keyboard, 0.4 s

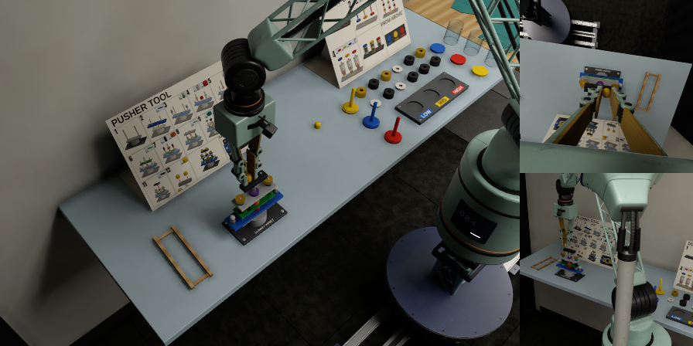R -36 970 810, 0 100 0, -75 0 -66, 21. Base. Camera 1197, 0 77 64, 100 0 0

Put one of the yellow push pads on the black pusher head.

> f2 x21
